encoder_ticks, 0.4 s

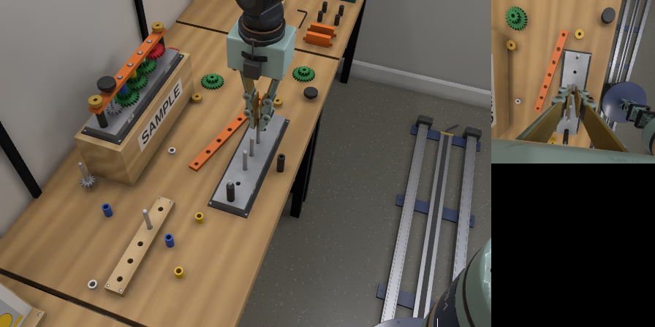R joints 25 37 121 0 22 65, 616 -269 102, 0 0 -100, -100 0 0, 9. Torso joints 155. Camera 379 448 878, 22 -58 -78, -94 -35 0
2328,2474,3425,2047,2294,2791,9,155

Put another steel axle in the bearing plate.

2328,2490,3427,2048,2276,2790,0,155
